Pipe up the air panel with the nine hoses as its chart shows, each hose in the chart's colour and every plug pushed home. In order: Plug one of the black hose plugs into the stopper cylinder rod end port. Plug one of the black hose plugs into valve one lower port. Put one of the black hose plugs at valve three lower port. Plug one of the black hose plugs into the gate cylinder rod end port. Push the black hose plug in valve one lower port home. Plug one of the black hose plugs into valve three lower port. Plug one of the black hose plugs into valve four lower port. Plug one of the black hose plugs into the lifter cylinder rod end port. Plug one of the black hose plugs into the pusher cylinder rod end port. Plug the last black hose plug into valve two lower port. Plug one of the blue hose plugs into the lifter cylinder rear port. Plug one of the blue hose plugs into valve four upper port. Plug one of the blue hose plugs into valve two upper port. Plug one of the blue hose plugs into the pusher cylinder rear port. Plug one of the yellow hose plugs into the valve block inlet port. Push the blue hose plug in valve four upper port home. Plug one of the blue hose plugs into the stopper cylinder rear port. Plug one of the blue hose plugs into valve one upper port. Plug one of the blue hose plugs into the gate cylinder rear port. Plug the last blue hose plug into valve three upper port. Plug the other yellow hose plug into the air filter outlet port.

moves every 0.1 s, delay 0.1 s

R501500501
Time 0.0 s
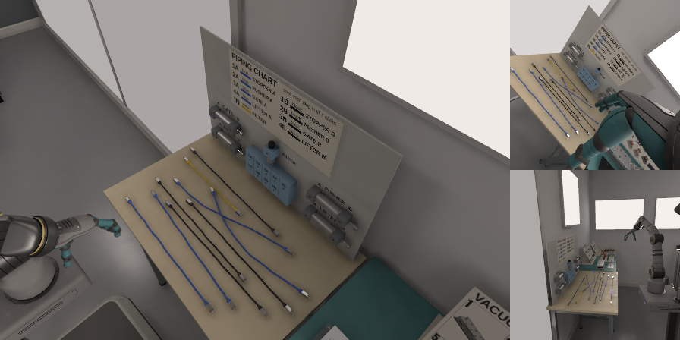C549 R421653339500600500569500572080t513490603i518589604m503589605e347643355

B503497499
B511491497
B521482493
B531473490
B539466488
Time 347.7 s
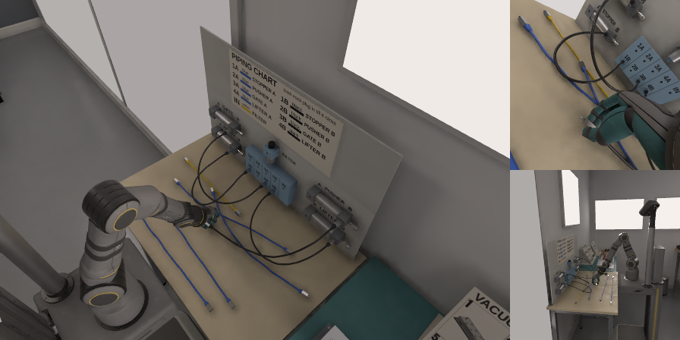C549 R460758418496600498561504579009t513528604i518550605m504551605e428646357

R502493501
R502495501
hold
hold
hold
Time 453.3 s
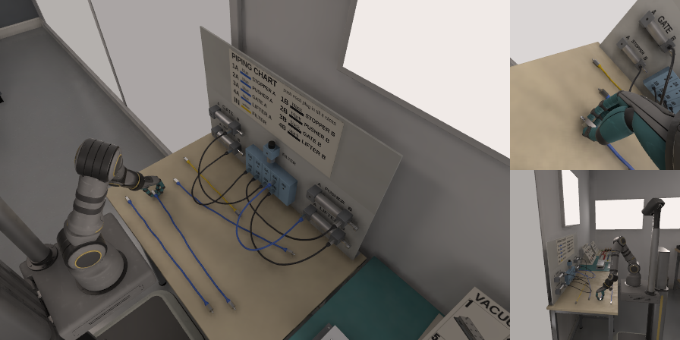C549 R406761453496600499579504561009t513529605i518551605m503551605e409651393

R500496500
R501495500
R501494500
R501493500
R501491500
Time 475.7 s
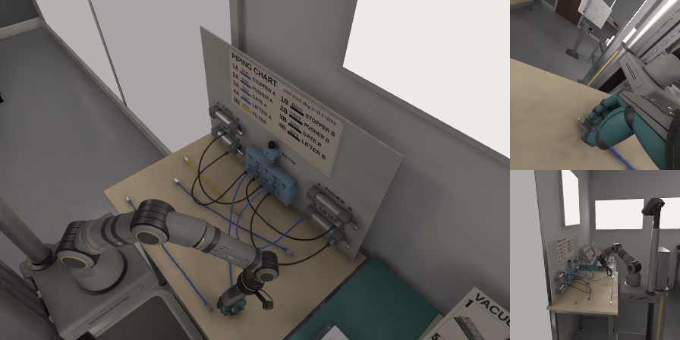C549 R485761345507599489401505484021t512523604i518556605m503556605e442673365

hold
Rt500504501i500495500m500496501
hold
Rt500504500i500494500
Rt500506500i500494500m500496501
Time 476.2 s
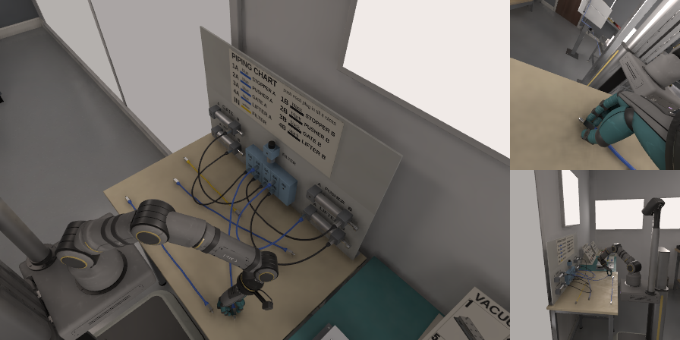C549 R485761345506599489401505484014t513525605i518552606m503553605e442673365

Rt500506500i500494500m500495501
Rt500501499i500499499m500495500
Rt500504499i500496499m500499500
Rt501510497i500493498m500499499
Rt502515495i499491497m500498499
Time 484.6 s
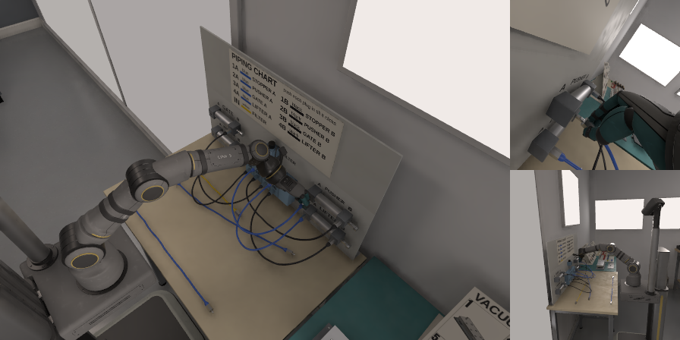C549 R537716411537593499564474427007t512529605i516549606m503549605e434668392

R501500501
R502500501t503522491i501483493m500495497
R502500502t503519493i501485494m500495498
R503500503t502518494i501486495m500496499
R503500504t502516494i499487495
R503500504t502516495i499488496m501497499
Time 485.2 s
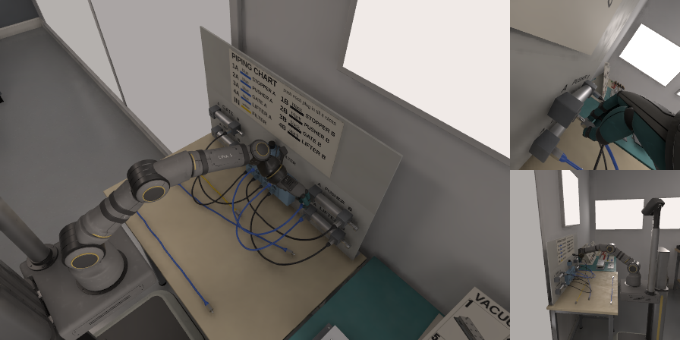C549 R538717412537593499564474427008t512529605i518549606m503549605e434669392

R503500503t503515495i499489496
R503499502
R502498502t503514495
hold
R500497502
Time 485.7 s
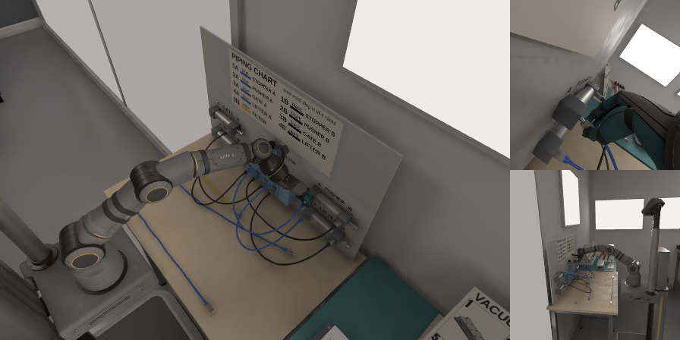C549 R539717413537593499564474427008t512528605i518549606m504549605e435671393

R500496502i499490496
R500496502t503514496
hold
R500497502
hold
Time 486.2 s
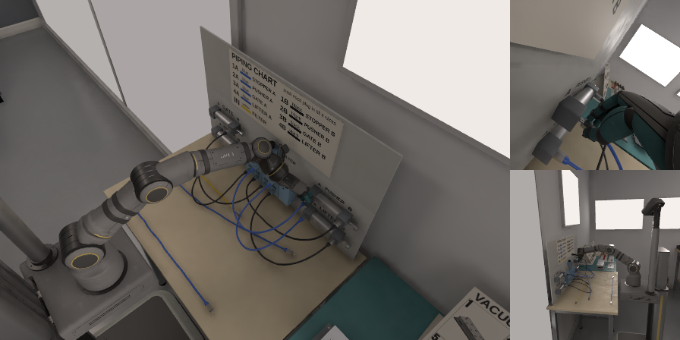C549 R539716413537593499564474427008t512528605i518549606m504549605e435671393

hold
hold
hold
R500498502t505516495i498488496m500496498
R500498503t505517494
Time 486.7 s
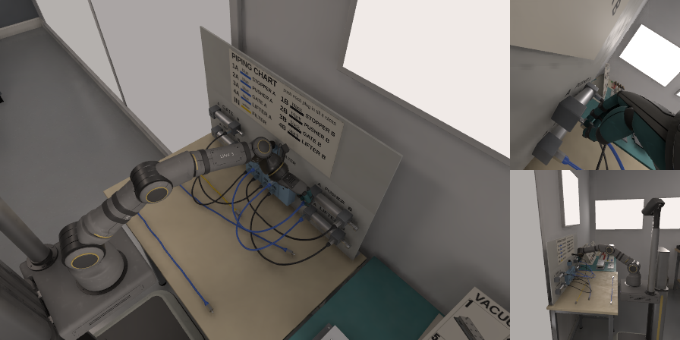C549 R539716413537593499564474427008t512528605i518549606m504549605e435671393

hold
R501498503
hold
R501499503
hold
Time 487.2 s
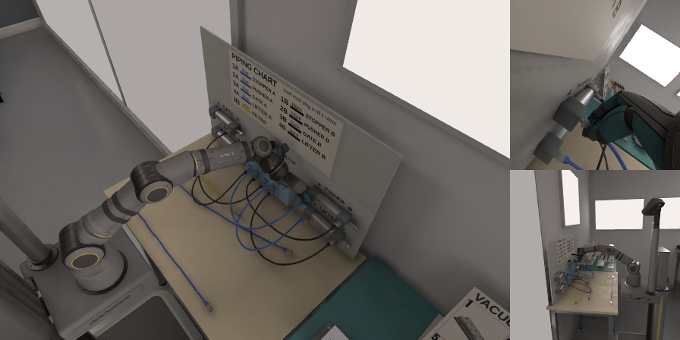C549 R539715414537593499564474427008t513528605i517550607m504549605e435671394

R501499502
hold
hold
Rt504525489i500482492m500494497
R501499501t506535481i500475487m500490495
Rt506536480i500474486m501489495
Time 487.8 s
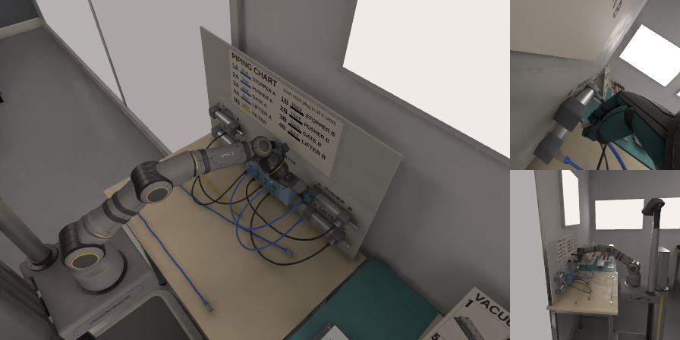C549 R539715414537593499564474427008t513529605i516550606m503549604e435671394

hold
Ri500474486
hold
hold
R501499502
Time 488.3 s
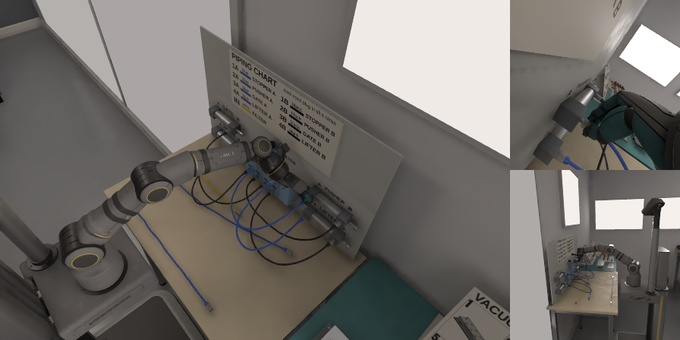C549 R539715414537593499564474427007t513529605i517549606m505549605e435671394

R502499503
R502499504
R503499505
R503499505
R503499505
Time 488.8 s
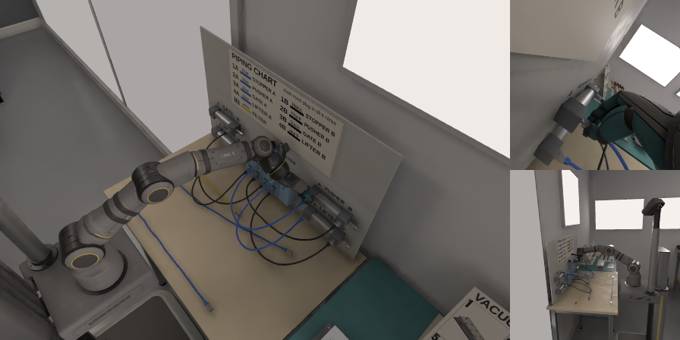C549 R540715414537593499563474427007t512529605i517549606m505549605e436672394

hold
R502499505t508536480
hold
hold
hold
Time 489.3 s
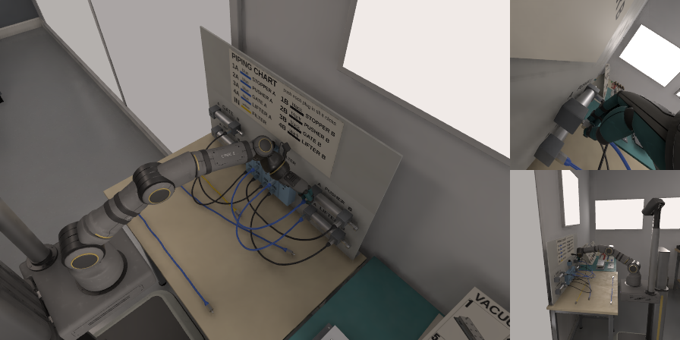C549 R540715414537593499563474427007t511529605i517549606m505549605e436673394

R502500505
R503500506t509536480
R503500507
R503500508
R504500508
hold
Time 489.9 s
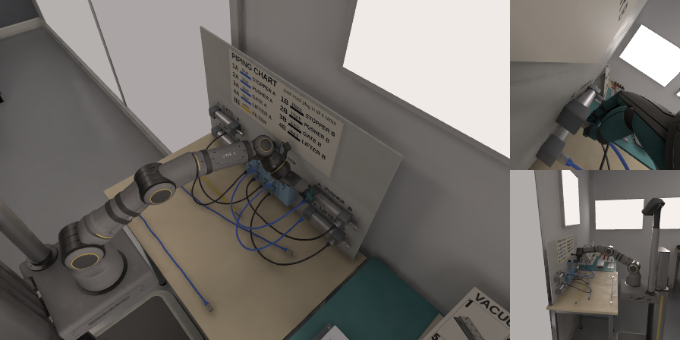C549 R541715415537593499563474427007t512529605i517549606m505549605e437674395

R503499507
R504499508
Rt510536479
hold
Rt506535480
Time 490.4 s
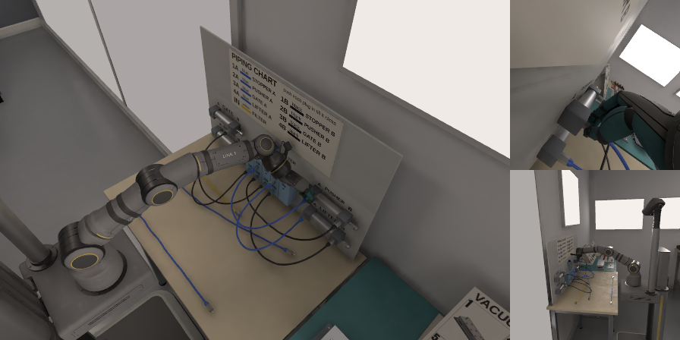C549 R541715415536593499563474427007t511530605i516549606m505549605e438676395

hold
hold
R502499505
R500499503
R499499501
R499499500
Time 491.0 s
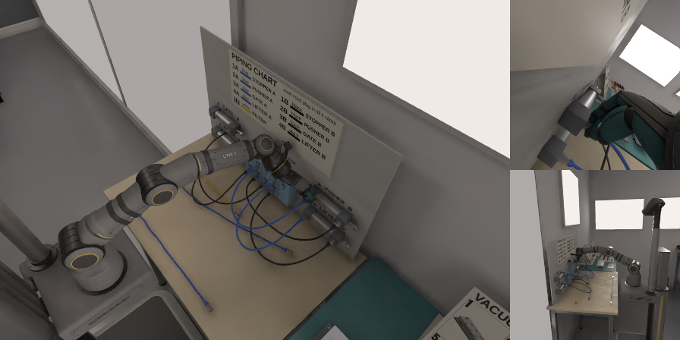C549 R541715416537593499563474427007t510530604i516549606m505549605e437676395

R498499499
R497499498
hold
hold
hold
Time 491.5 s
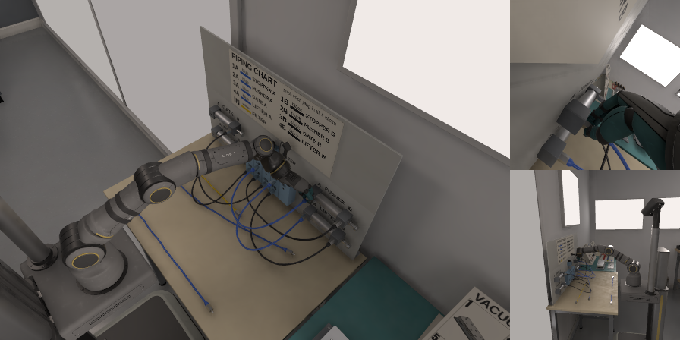C549 R541715415537593499564474427007t511530604i517550606m505549605e436673394

hold
Rt504527487i500479491m499491496
R499498500t501510497i500493498m499497499
R496496498t500499500i501500500m500501500
R492493495t500499500i501501500m501501500
R488491493t500499500i500501500m501502500
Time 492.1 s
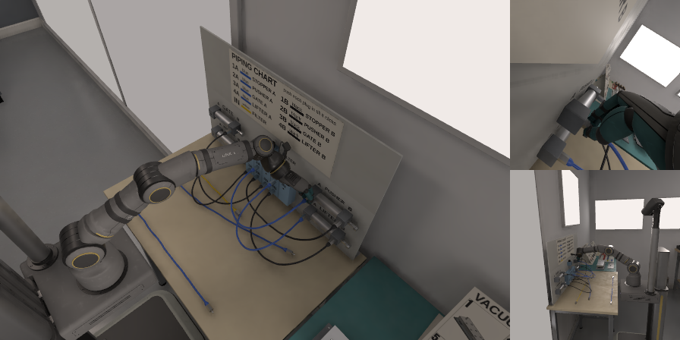C549 R540715415537593499564474427010t512528605i517551607m505551606e436672394

R487490493t500498499i500502499m501502499
R491493495t500495499i500506499m500506499
Rt500495500m499505500
Ri501503499m499502500
Rm498500501
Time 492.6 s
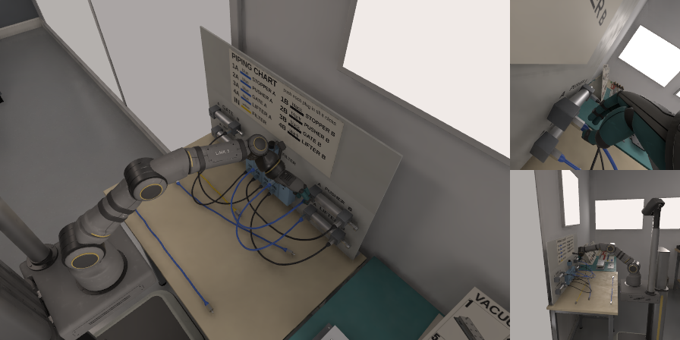C549 R536712413537593499564474427020t512523604i517556606m505556605e433667392

Rt501500500i501499500
Rm499500500
R500499499
R499498498
R497496497
R494492494e495490492
R490487491
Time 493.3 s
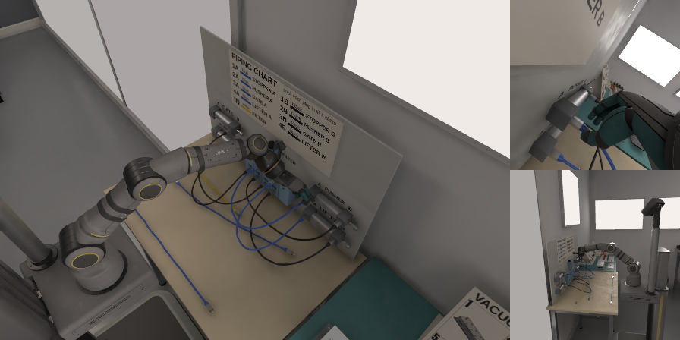C549 R536711412537593499564474427020t513523604i518556605m504556605e432666392

R484484490500499500500
R477484492499497501500
R468486498499494502500
R460490505498491503500
R452494511498487503500
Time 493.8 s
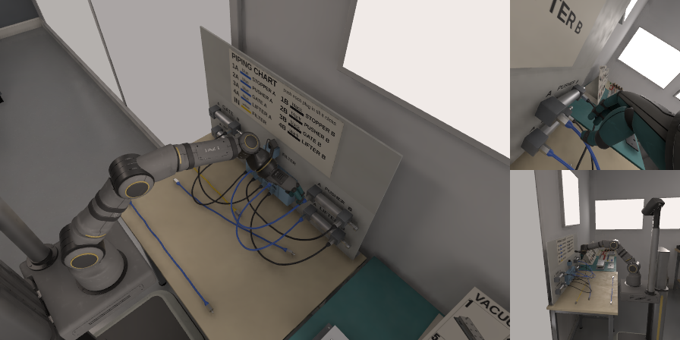C549 R529706410537593500566474429020t513523604i518556605m504556605e426658388

R447498516497485504500
R443500518497484504500
R442502519497484505500
R441503519497483505500
R441503520497483505500
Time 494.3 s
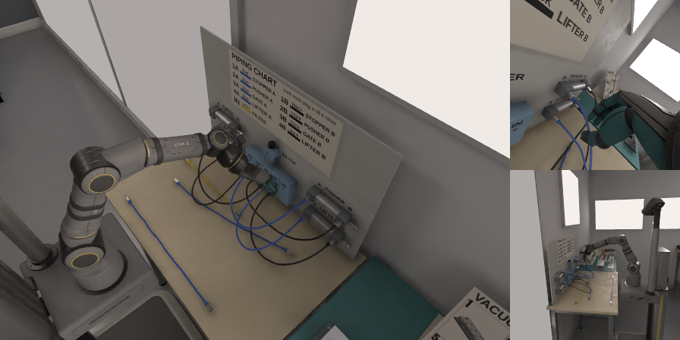C549 R508705416532595503579475445020t513523604i518556605m504556605e409647382

R441502521497483505500
R441502520497483505500
R442502522497483505500
R442503523497482505500
R445505527497482505500
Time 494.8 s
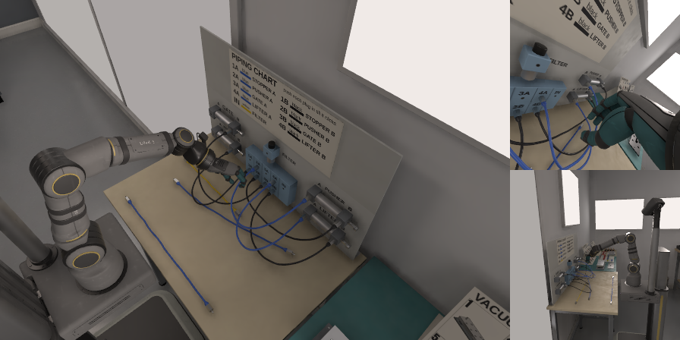C549 R484706424526596507591478466020t513523604i518556605m504556605e394642376

R448508530497482505500
R452511535496482505500
R455514538496481506500
R457515541496481506500
R458516542497481505500
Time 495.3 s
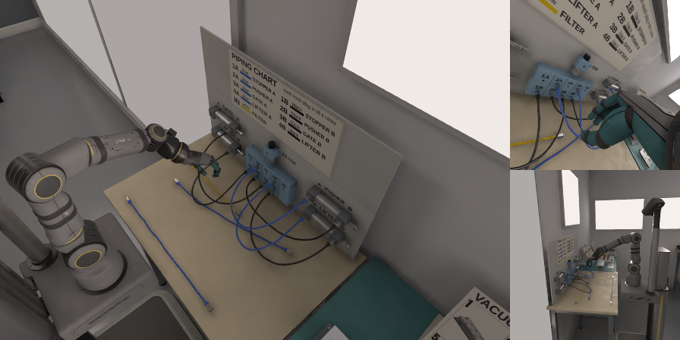C549 R463710436518598507598483491020t513523604i518556605m504556605e386641372

R459515543497481505500
R459515543497481505500
R458516543497481505500
R457516543497481505500
R458517543497481505500
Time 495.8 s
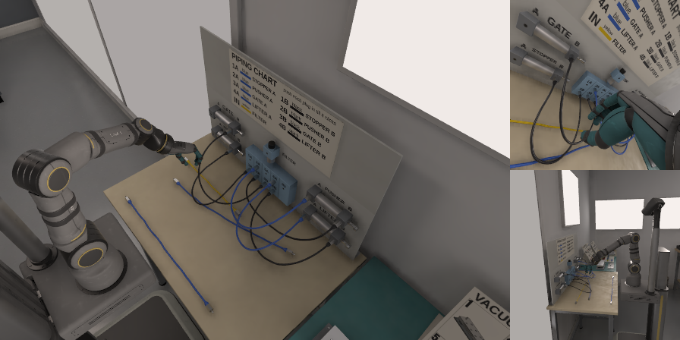C549 R445716453510599506598489518020t513523604i518556605m504556605e388642376

R460517542497481505500
R465520542498482505500
R472523541498484505500
R482527540498485504500
R492531538498487503500
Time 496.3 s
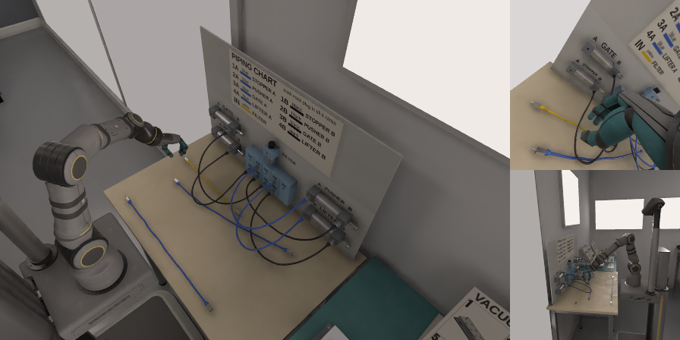C549 R428725471502600503590498544020t513523604i518556605m504556605e396645388

R500533537499488503500e528520534
R505535537499489503500
R507536536499490503500
R507536536499490503500
R508535532499492502500
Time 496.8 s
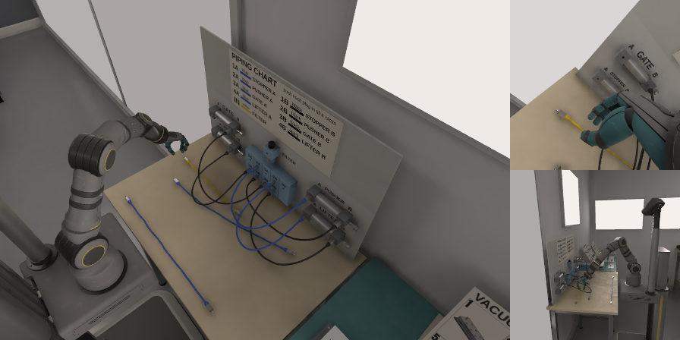C549 R428737485498600500582502557020t513523604i518556605m504556605e405652399

R508533527500493501500
R508530520500495501500
R507525514
R505519509
R504512505
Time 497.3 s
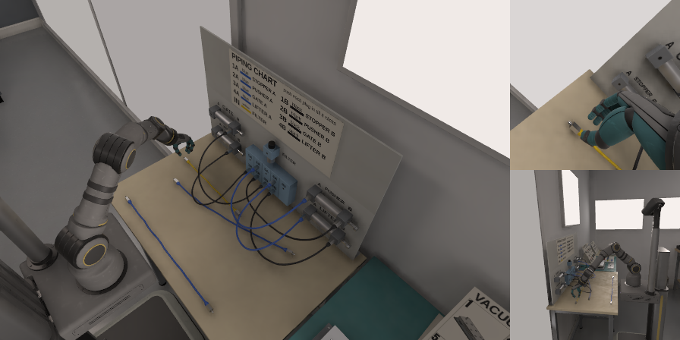C549 R430750496495600498577505564020t513523604i518556605m504556605e411662410

R503507502
hold
hold
hold
hold
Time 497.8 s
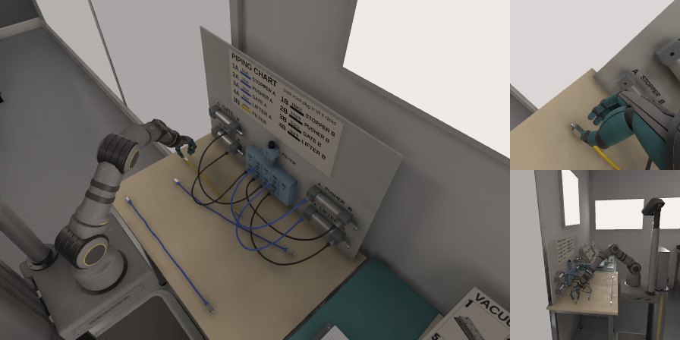C549 R431753497495600498576505564020t513523604i518556605m504556605e412664412

R501502499
R501505498500499500500
R502510498
R502514497
R502514498
R501513498
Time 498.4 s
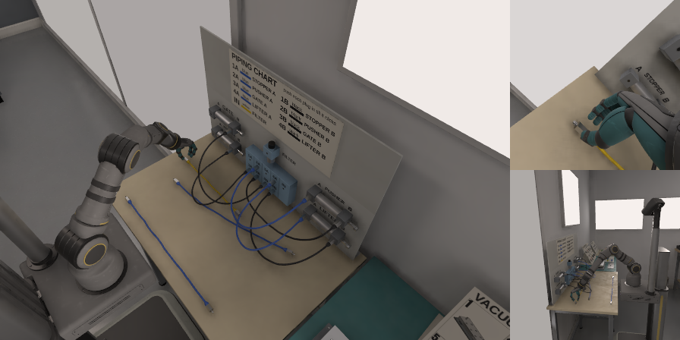C549 R431757497495600498576505565020t513523604i518556605m504556605e412666413

R500511499
R500511499
R501508500
R501506500
hold
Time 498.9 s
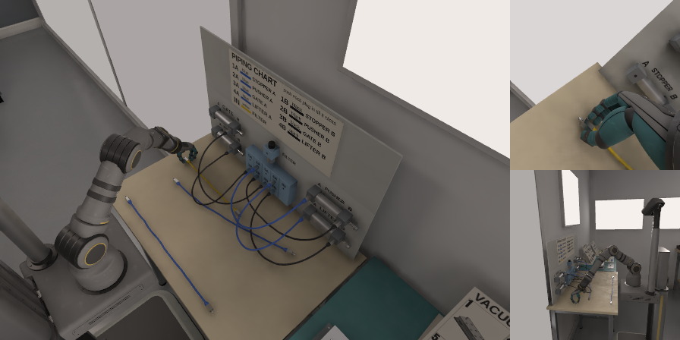C549 R431761497495600498576505565020t513523604i518556605m504556605e412667414

Ri500501500
R500502499
Rt500503500i500498500m500498500
Rt500505500i500496500m500496500
hold
Rt500505500i500495500m500496500
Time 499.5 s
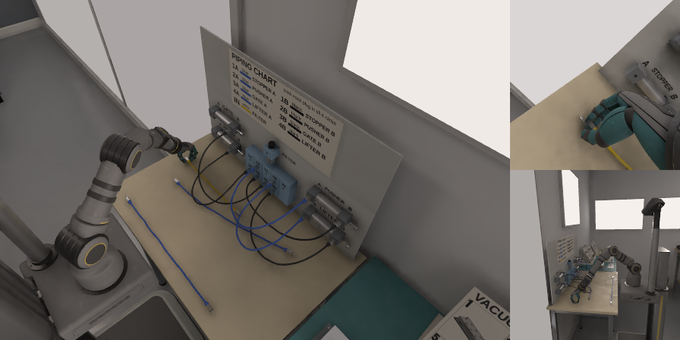C549 R431761497496600499576504565015t513526604i518554605m504553605e412667415

Rt500499500i500495500m500495500
Rt500499500i500496500m500501500
Rt500506498i499496498m500499499
Rt501513497i499495498m500499499
Rt502516495i499492497m500496498
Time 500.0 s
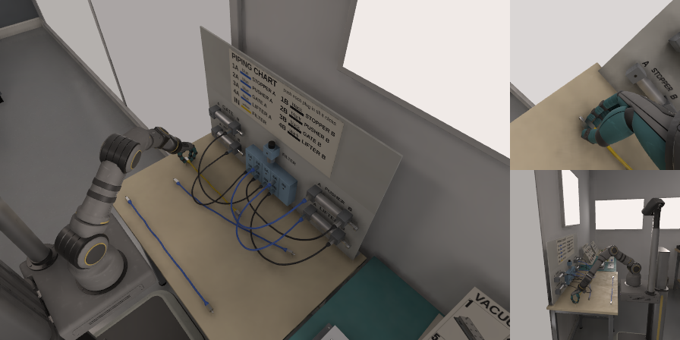C549 R431761497496600499576504565012t512527604i518552605m503552605e412667415

hold
Ri500491497m500495498
Rt501512496
hold
hold
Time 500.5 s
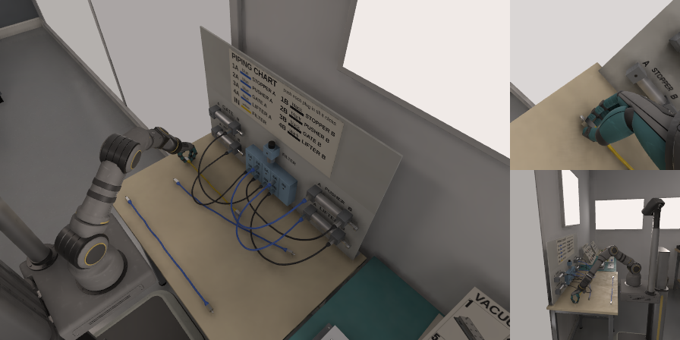C549 R431761497496600498576504565010t513529604i518551605m503551605e412667415

hold
R500501499
R500500499
R500499499
R500497499
R500496499
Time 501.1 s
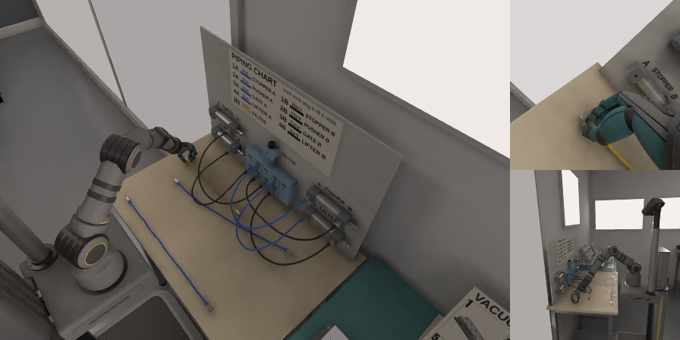C549 R431761497496600498576505565010t513529604i518551605m503551605e412667415

R500494500
R500494500
R500493501
R498492502
R497491502
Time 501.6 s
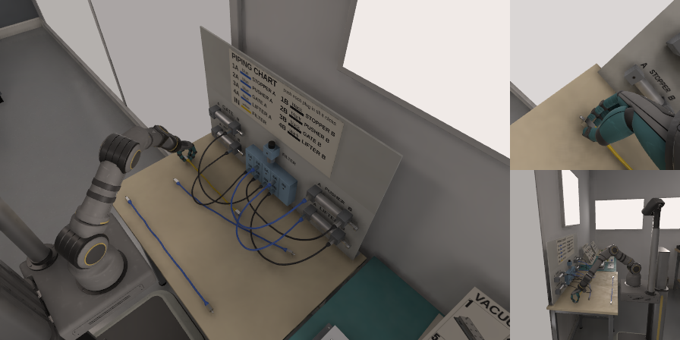C549 R431759497495600498576505565010t513529604i518551605m503551605e412667414

R496492502
R497494502
R498496501
hold
hold
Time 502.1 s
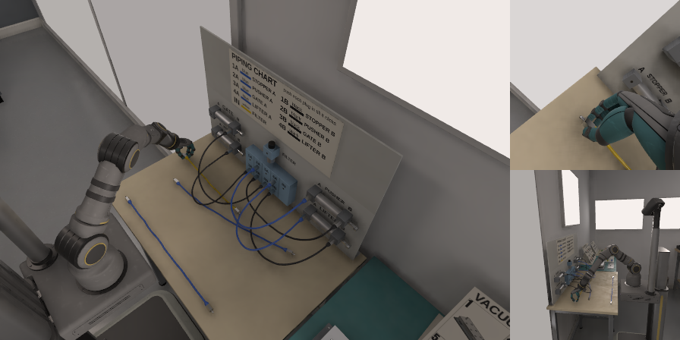C549 R429757498495600498576505565010t513529604i518551605m503551605e411666414

hold
R499498501501499500500t501515495i499490497
R496497502501499501500t502522491i499486495m501493498
R492494505502499502500t502523490i499486494m501493497
R487492507503499503500i499485494m501492497
R483490510505499504500t503523490
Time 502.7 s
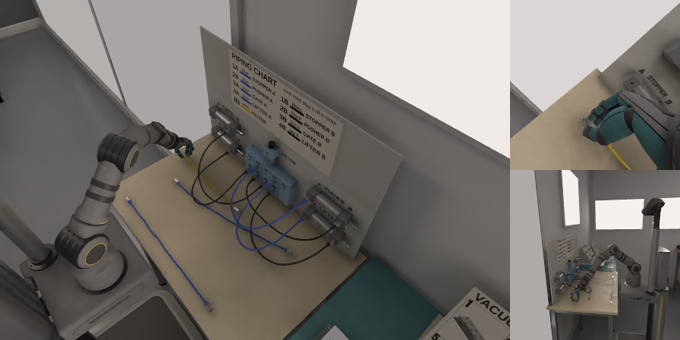C549 R428756498495600499575505566009t512529604i518550605m504551605e411665414

R479488511505498505500e499497498
R478487512506498505500
R478486513506498505500
R476484513506498505500
R475482514506497506500
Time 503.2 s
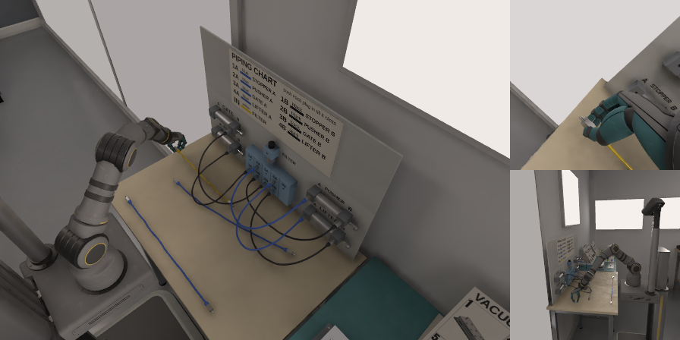C549 R420752503489599506573505568008t512529604i518550605m504551605e410664413

R474478514506497506500
R474475513507497507500
R472471513507496507500
R471469513507496507500
R471468514507496507500
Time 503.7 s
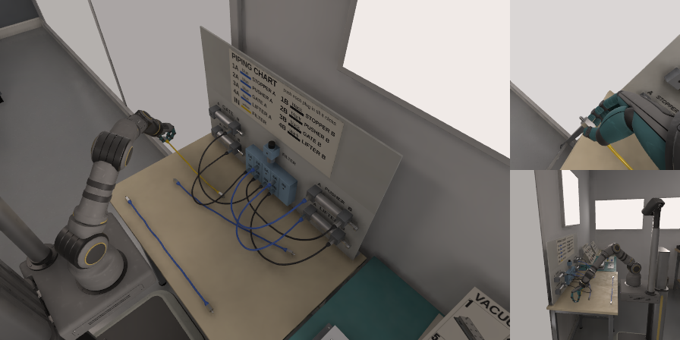C549 R409743509480597513570505571008t512529604i518550605m504551605e408662412

R471468514507496507500
R472468514507496507500
R472468513507496507500e501497497
R474466508507497508500
R477465503508497508500
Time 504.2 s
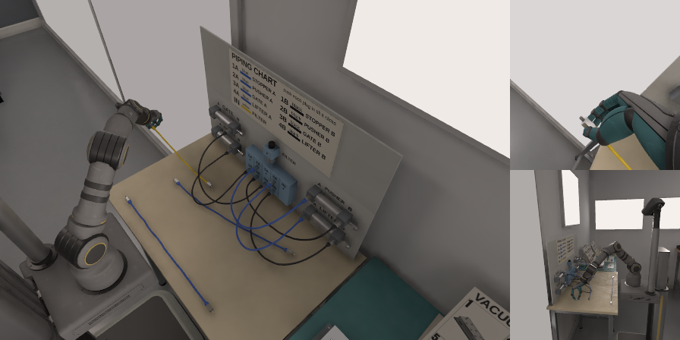C549 R397730515470593521566504575008t512529604i518550605m504551605e407660410

R482462497508498509500
R486461492508498509500
R490460488508498509500
R492459486508498510500
R492458485508498510500
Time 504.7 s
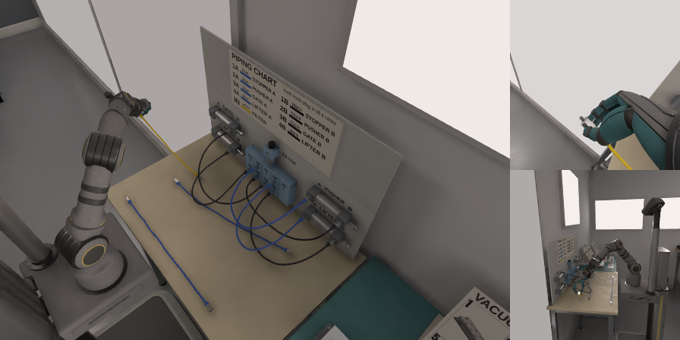C549 R388714514457585530563504578008t512529604i518550605m504551605e407654402

R492458484508499510500
R492458484508499510500t505523490i499486495m500491496
R493459482508499509500
R497460479508501509500e499489468
R501462475507503508500
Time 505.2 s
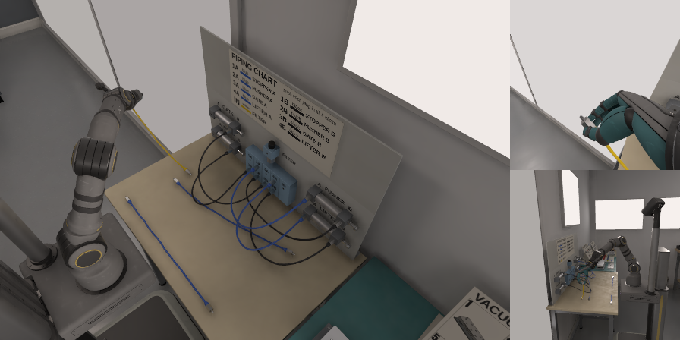C549 R385698509447576538561503579008t513529604i517550605m504550605e407649392

R505464471506506506500
R509467468505508505500e487488458
R512471466504509504500
R514472464504510504500t501523490m500493497
R515472463504511504500
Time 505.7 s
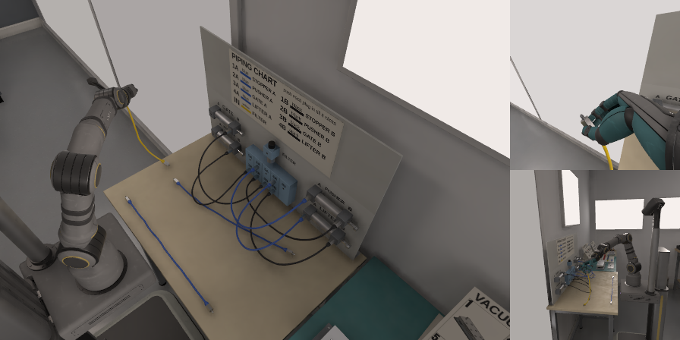C549 R387684498444567549567502574008t515529604i517550605m504549605e403644376

R515470463504511504500
R516468463504511503500e512507458
R516467463504511503500e517511460
R516469464504511503500e520513464
R514473468504510503500
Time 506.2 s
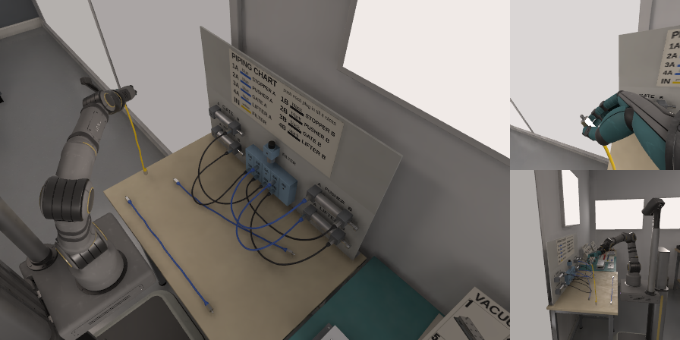C549 R392672484449562560577502563008t514529604i517550605m504550605e406645359

R512479475503508503500e516512477
R509485483502505502500
R505491490
hold
hold
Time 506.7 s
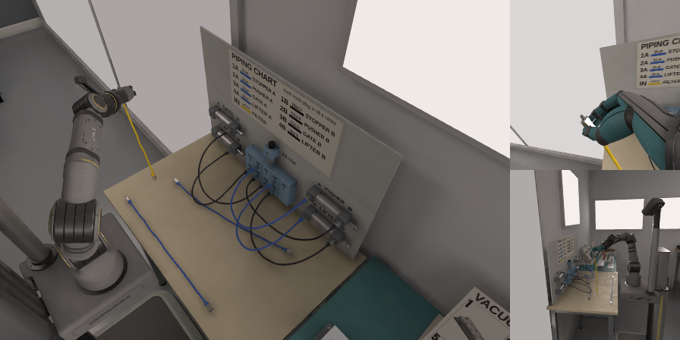C549 R397664474454557567583502555008t514529604i517550605m504550605e411649350

Rt500522491i500485494
hold
hold
hold
hold
